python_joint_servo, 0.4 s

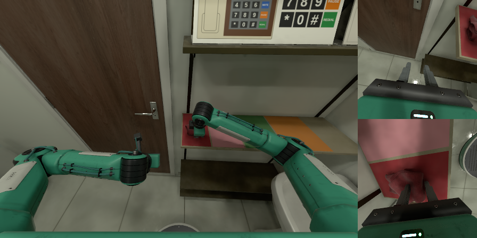R joints 61 29 -65 113 49 -103 161, 574 -95 1028, 35 -2 -94, -94 3 -35, 39. L joints 59 40 -83 144 24 -104 91, 434 130 1019, 64 0 -77, 0 -100 0, 36. Torso joints 723. Base. Head 0 42. Camera 139 1 1520, 74 0 -67, 0 -100 0
right.servo_j([1.060, 0.508, -1.127, 1.973, 0.853, -1.793, 2.813])
right.gripper.move(0.039)
left.servo_j([1.028, 0.702, -1.455, 2.518, 0.416, -1.823, 1.589])
left.gripper.move(0.036)
torso.move(0.723)
base.move(0.000, 0.000, 0.000)
head.move(0.001, 0.734)

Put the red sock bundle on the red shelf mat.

right.servo_j([1.067, 0.496, -1.106, 1.934, 0.969, -1.828, 2.805])
right.gripper.move(0.056)
left.servo_j([1.026, 0.703, -1.457, 2.517, 0.413, -1.821, 1.589])
torso.move(0.724)
head.move(0.003, 0.734)
